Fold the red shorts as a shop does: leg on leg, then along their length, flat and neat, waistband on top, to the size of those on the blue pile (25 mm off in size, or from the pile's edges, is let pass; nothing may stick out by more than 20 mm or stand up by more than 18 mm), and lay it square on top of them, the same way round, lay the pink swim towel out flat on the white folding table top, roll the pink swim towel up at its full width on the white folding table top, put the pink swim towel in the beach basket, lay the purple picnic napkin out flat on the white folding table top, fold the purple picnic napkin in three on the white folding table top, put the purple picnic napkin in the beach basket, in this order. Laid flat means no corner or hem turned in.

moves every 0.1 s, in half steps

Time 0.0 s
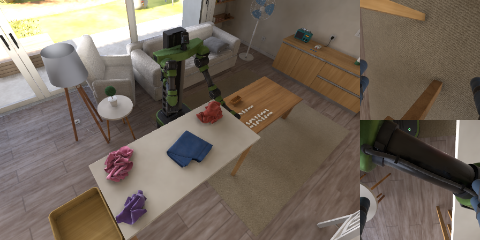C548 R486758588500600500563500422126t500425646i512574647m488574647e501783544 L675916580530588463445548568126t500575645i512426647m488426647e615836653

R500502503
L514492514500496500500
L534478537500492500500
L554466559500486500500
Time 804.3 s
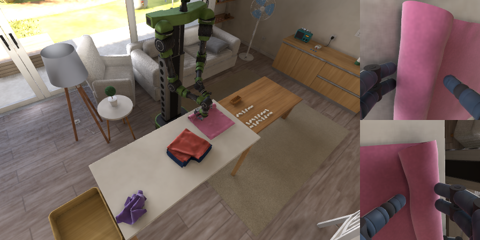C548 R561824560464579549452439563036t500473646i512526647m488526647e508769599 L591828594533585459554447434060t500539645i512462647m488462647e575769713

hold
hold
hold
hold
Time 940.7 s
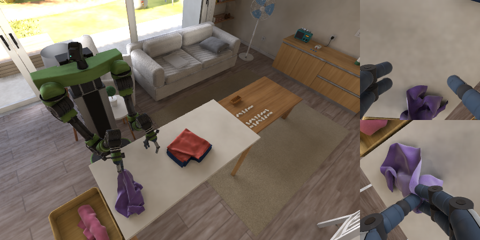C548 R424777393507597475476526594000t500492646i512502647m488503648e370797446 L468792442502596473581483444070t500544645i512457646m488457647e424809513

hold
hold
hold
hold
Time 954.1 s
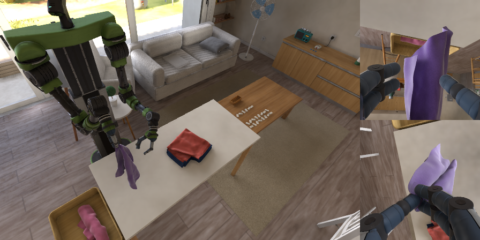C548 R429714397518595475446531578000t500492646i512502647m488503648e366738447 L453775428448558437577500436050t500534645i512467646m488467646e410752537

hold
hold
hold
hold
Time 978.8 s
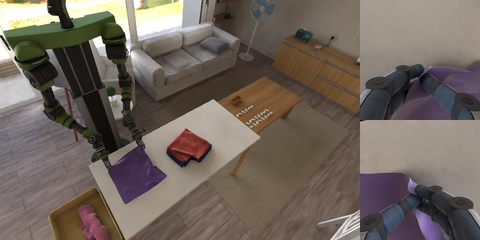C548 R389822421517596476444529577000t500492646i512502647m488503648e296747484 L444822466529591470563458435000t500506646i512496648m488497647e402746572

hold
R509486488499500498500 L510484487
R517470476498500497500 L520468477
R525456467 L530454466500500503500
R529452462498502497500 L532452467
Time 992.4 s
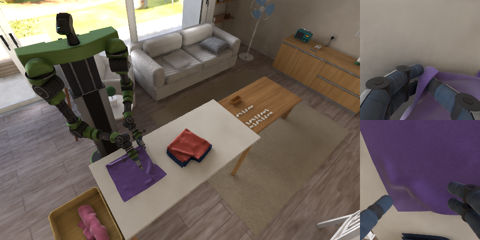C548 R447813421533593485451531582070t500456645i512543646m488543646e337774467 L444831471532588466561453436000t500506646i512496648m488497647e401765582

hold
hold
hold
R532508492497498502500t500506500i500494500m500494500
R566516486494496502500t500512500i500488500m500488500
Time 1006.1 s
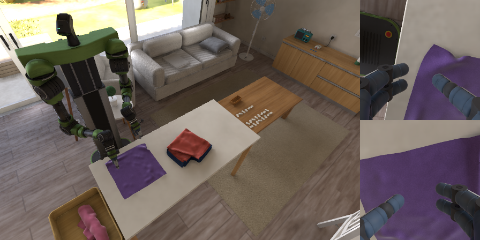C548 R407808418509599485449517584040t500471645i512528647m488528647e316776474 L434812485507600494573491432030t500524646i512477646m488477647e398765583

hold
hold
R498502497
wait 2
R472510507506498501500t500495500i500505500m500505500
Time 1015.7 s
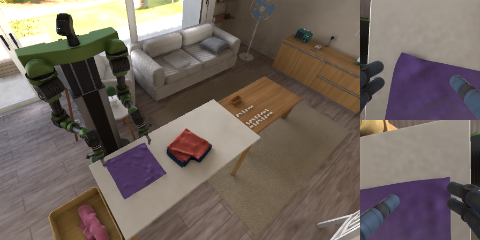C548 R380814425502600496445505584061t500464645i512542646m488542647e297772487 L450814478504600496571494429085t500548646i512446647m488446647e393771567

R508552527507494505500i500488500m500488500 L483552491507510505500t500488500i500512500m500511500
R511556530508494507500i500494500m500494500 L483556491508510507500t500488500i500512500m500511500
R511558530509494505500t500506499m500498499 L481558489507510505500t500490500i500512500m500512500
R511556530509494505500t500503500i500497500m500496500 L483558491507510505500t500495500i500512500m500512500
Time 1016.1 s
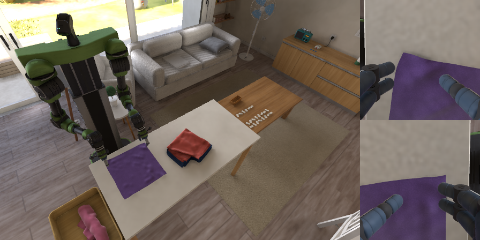C548 R382822430499600500443500582044t500470645i512531647m488531647e296772485 L447823477501600500567499426054t500532646i512462647m488461647e395772566

R507554522t500504499i500496499m500496499 L487554493t500496500i500511500m500512500
R504548512t500508498i500491498m500491498 L493548495502504503500t500495499i500502500m500502500
R500540503t500501500i500499500m500499500 L498538497t500498500i500503500m500503500
R499530498t500505499i500496499m500496499 L499528498t500496499i500503499m500503499
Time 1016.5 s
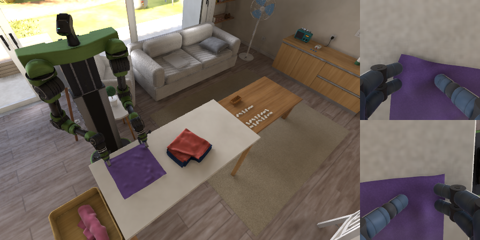C548 R383830433498600503441496581031t500477644i512525645m488525645e296772483 L445831476499600502565502424040t500527645i512470647m488469647e395772565

Rt500495502i500502501m500502501 L499516498t500493498i500508498m500508498
Lt500501500i500502500m500503500
hold
Lt500505501
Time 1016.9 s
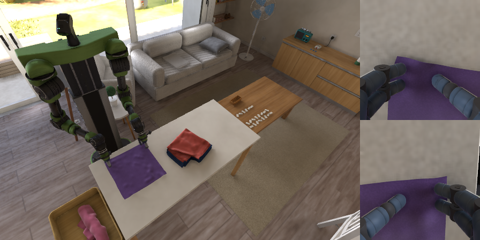C548 R383832433498600503441497581037t500473646i512526646m488526646e296772483 L445833476499600502565502424034t500525645i512474646m488474646e395772565

Lt500505501
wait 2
Rt500505500i500496500m500496500 Lt500497501i500505500m500505500
hold
Rt500506500i500496500m500496500 Lt500496500i500505500m500505500
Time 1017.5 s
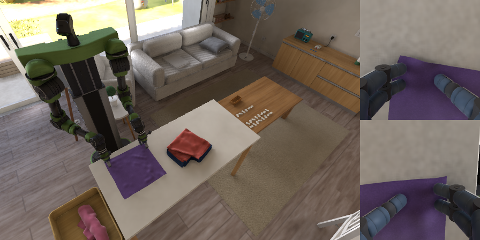C548 R383832433498600503441497581032t500475646i512524646m488524646e296772483 L445833476499600501565502424033t500526646i512476647m488476647e395772565

Rt500506500i500496500m500496500 L499504498t500494500i500505500m500505500
Rt500506500i500496500m500496500 Lt500494500i500505500m500505500
Rt500506500i500496500m500496500 Li500505500m500505500
Rt500506500i500496500m500496500 Lt500495500i500505500m500505500
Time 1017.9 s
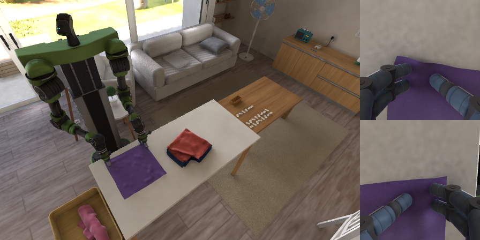C548 R383832433498600503441497581021t500482646i512520646m488520646e296772483 L445833476499600501565502424022t500520646i512481647m488481647e395772565

Rt500506500i500496500m500496500 Lt500495500i500505500m500505500
Rt500506500i500496500m500496500 Lt500495500i500505500m500505500
Rt500506500i500496500m500496500 Lt500495500i500505500m500506500
Rt500506500i500496500m500496500 Lt500495500i500505500m500506500
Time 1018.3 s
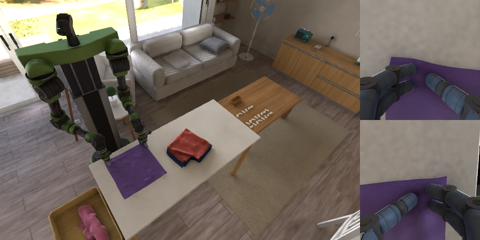C548 R383832433498600503441497581010t500489646i512516646m488516646e296772483 L445833476499600501565502424011t500515645i512487647m488487647e395772565

Rt500506499i500496500m500496500 Lt500495500i500505500m500506500
Ri500496500m500496500 Lt500495500i500505500m500506500
Rt500503500i500496500m500496500 Lt500495500i500505500m500506500
Rt500501500i500496500m500496500 Lt500495500i500505500m500506500
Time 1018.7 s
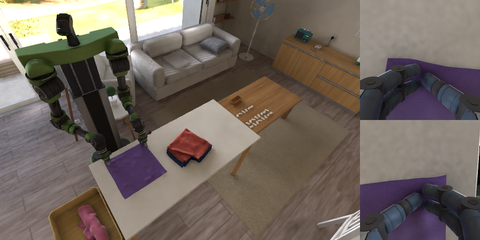C548 R383832433498600503441497581000t500494645i512511646m488511646e296772483 L445833476499600501565502424000t500509645i512492647m488494647e395772565

Ri500495500m500495500 Lt500495500i500506500m500506500
Ri500495500m500495500 Lt500495500i500506500
Ri500495500m500495500 Lt500495500i500505500m500504499
Rt500503499i500499499m500499499 Lt500498499i500502499
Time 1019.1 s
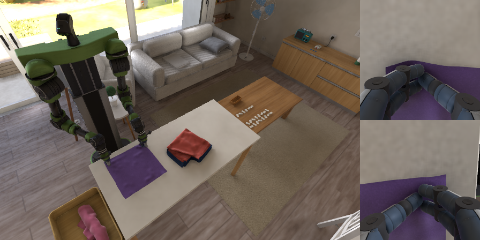C548 R383832433498600503441497581000t500495645i512506647m488506647e296772483 L445833476499600501565502424000t500506646i512497648m488497648e395772565

Rt500506497i500497498m500497498 Lt500494497i500505497m500507497
Rt500508497i500496498m500496498 Lt500490495i500508496m500509496
hold
hold
Ri500496498
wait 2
R500498497 L497498500
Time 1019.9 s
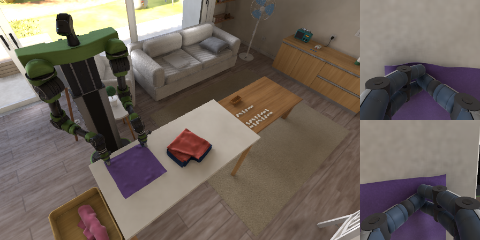C548 R383832433498600503441497581000t500498644i512506646m488506646e296772483 L445833476499600501565502424000t500505645i512498647m488498647e395772565

R500492497 L497492502
R500488497 L495486504
R499486498 L495484504
L496488501
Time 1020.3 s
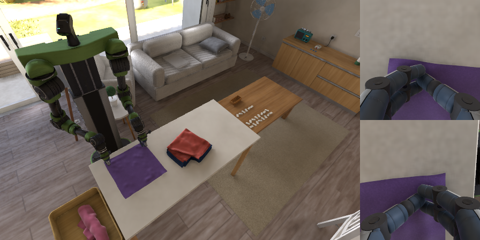C548 R383831433498600503441497581000t500498644i512506646m488506646e296772483 L445831477499600502565502424000t500505645i512498647m488498647e395772566

hold
Lt500501500i500498500m500499499
L500500497m500498499
hold
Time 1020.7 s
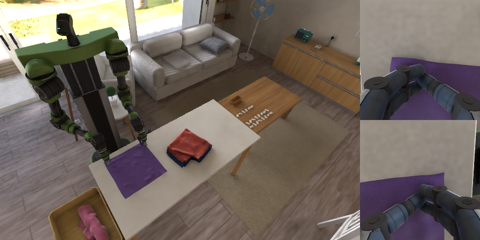C548 R383830433498600503441497581000t500498644i512506646m488506646e296772484 L444830477499600502565502424000t500506646i512496647m488497647e395772566

Lt500497499i500501499m500501499
Lt500495498i500504498m500503498
Lt500495498
hold
L500500497t500496498m500503499
hold
Lt500496498m500504499
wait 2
Lm500503499
hold
Rt500502498i500498499m500498499 L497502500t500499499i500501499m500501499
R500504497t500491500i500507500m500507500 L495502504t500509500i500491500m500491500
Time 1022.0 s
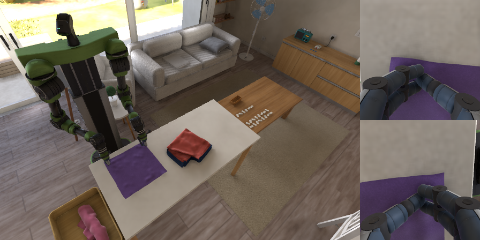C548 R383830433498600503441497581000t500497644i512506646m488506646e296772484 L444830477499600502565502424000t500505645i512496646m488496646e395772566

Rt500478501i500518501m500518501 L494502505t500521501i500481500m500482500
Rt500474502i500520501m500520501 L495500504t500523501i500478500m500476500
Rt500480501i500518501m500518501 Lt500518500i500481500m500481500
Lt500510500
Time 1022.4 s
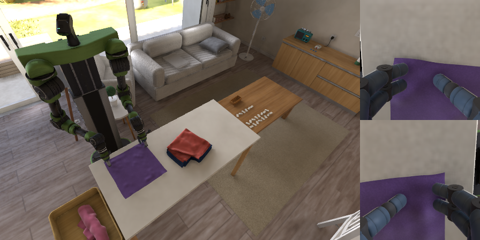C548 R383830433498600503441497581036t500472646i512525647m488526647e296772483 L444830478499600502565502424036t500527645i512475646m488474646e395772567

hold
hold
R498510497 L493510498
R499518496 L488518497
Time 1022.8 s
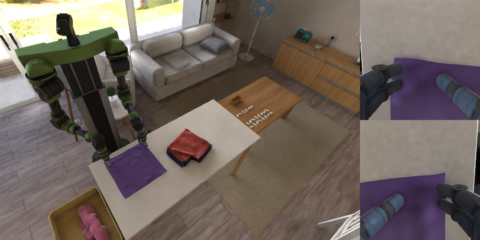C548 R383831433498600503441497581041t500470646i512529647m488529647e296772483 L443831478499600502565502424042t500530646i512471646m488471646e395771567

R499522496 L488524497
R500522497 L493522498
L496516498
R499512498t500499500
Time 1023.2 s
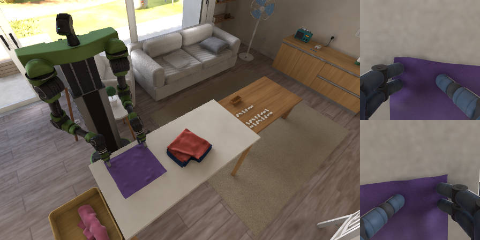C548 R383833433498600502441497581041t500471645i512529647m488529647e297772483 L442833478499600501565501424041t500530645i512471646m488471646e395771568

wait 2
Rt500498501m500500499
Rt500502501i500495500m500495500 Lt500497500i500503500m500503500
Rt500504501 Lt500496500i500504500m500504500
Ri500495500
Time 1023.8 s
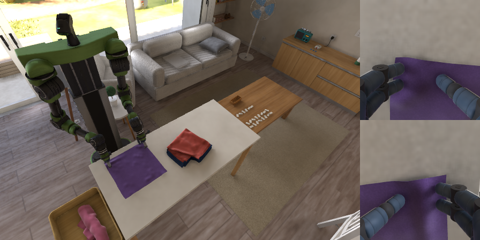C548 R383833432499600502441498581037t500472645i512526647m488526647e297772484 L442833478499600501565501424039t500529645i512473646m488473646e395771568

Rt500504500i500495500m500495500 Lt500496500i500504500m500504500
Rt500505500i500495500m500495500 Lt500496500i500504500m500504500
Ri500495500m500495500 Lt500496500m500504500
Ri500495500m500495500 Lt500501500i500504500m500504500
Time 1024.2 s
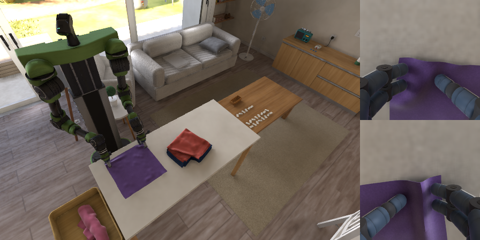C548 R383833432499600501441498581030t500474645i512521647m488521647e297772483 L443833477499600501565501424033t500527645i512477646m488477646e395771568

Rt500505500i500495500m500495500 Li500504500m500504500
Rt500505500i500495500m500495500 Lm500504501
Rt500505500i500495500m500495500 Li500504501
Rt500505500i500495500m500495500 Lt500501501m500504501
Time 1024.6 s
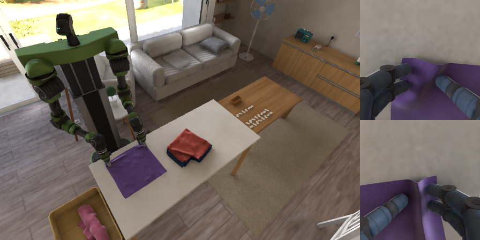C548 R383833432499600501441498581022t500476646i512515647m488516647e297772483 L442833478499600501565501424031t500529645i512481646m488481646e395771568

Rt500505500i500495500m500495500 Li500504500m500504500
Rt500506500i500495500m500495500 Li500505500m500505500
Ri500495500m500495500 Li500505500m500505500
Rt500506500i500495500m500495500 Li500505500m500504500
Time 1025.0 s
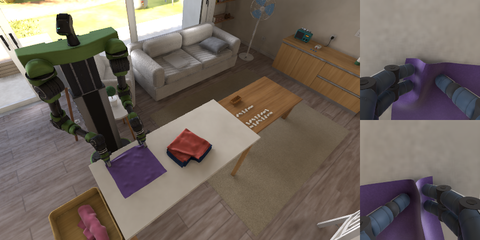C548 R383833432499600501441498581014t500479646i512510647m488511647e297772483 L442833478499600501565501424026t500529645i512486646m488486646e395771568

Rt500506500i500494500m500495500 Li500505500m500504500
Rt500506500i500494500m500495500 Li500504500m500504500
Rt500506500i500494500m500495500 Li500504500m500504500
Rt500507500i500495500m500494500 Li500504500m500504500
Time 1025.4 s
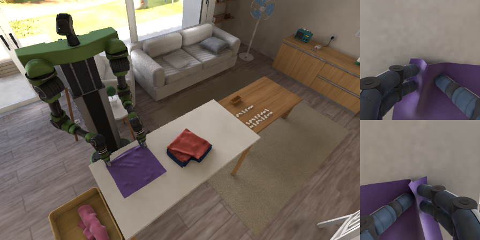C548 R383833432499600501441498581005t500482646i512504647m488505647e297772483 L442833478499600501565501424021t500529645i512491646m488490646e395771568

Rt500507499 Li500504500m500504500
Rt500507499 Li500504500m500504500
Rt500508499m500497499 Li500504500m500504500
Rt500505498i500497498 Li500504500m500504500
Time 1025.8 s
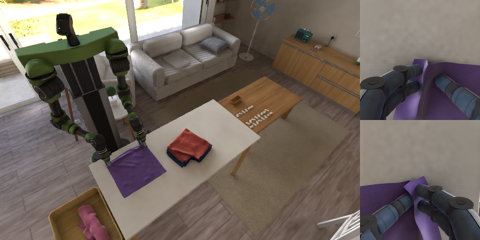C548 R384833432499600501441498581001t500484647i512502648m488503647e297772483 L442833478499600501565501424017t500529645i512495646m488494646e395771568

Rt500510495i500492496m500492496 Li500504500m500504500
Rt500516493i500488494m500488494 Li500504500m500504500
Rt500519492i500487493m500486493 Lt500498500i500501500m500500499
Ri500487494 Lt500492498i500504498m500504498
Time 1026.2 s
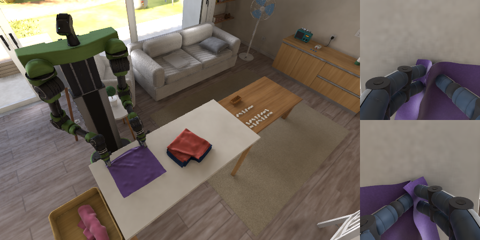C548 R383833432499600502441498581000t500484646i512501647m488501647e297772483 L442833478499600501565501424012t500529645i512499646m488499646e395771568

Lt500486496i500507496m500507496
Lt500484495i500509495m500509496
hold
Lt500491498m500506498
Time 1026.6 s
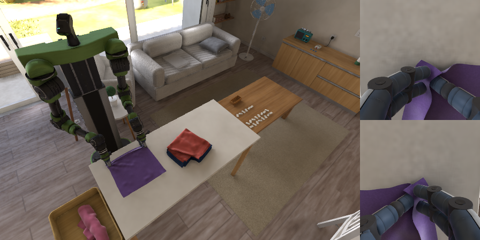C548 R383833432499600502441498581000t500485646i512500647m488501646e297772483 L442834478499600501565501424000t500519643i512505643m488503644e395771568

Li500505498
hold
Lt500491497m500507497
Li500506498
hold
hold
Lt500490497
Lm500507497
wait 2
R496510501 L500504497
R497508500 L502502496
hold
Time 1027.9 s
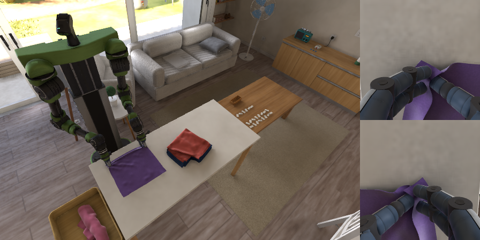C548 R383833432499600502441498581000t500485646i512500646m488501646e297772483 L442834478499600501565502424000t500519643i512505644m488503644e395771568

Rm500488494
Rt500517493 L502502496t500490497m500508496
R498506497 L502500496
hold
hold
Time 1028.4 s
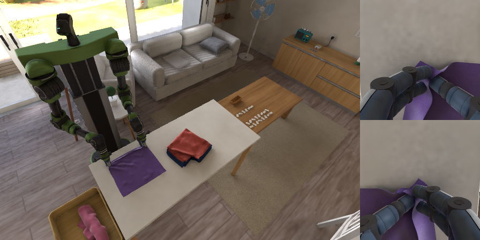C548 R383833432498600502441497581000t500486645i512499646m488501646e297772483 L443833477499600502565502424000t500519643i512505644m488503645e395772567

Lt500490497
R499506498
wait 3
R501500494 L502496493
R504492489 L505490491
R506486485 L509484488501500502500
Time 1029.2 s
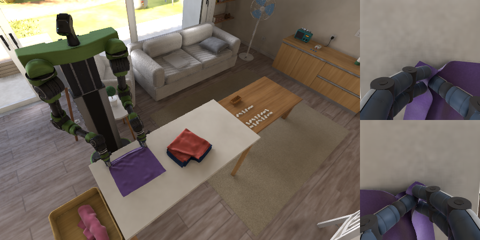C548 R384832432498600503441497581000t500487645i512499646m488500646e297772483 L443832477499600502564502424000t500518644i512505644m488503645e395772567

R508482484 L510482487
R510480484504500502500 L512478486504500502500
R512478483505500503500 L512478483505500503500
R514476482507500505500 L514476482507498505500
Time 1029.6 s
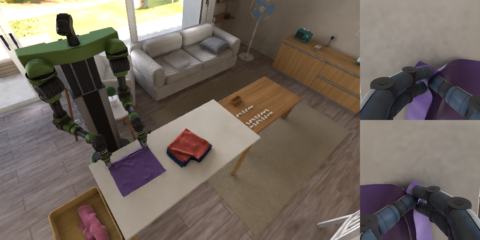C548 R385829430497600504441495581000t500487645i512499646m488500646e300773483 L445829475498600503564504424000t500518644i512505644m488503645e396773563

R512478480507500505500 L514476479507498505500
R512478483507502505500 L512476480507498505500
R512478483507502505500 L512478480507498505500
R515478480508502507500 L514480479508498507500
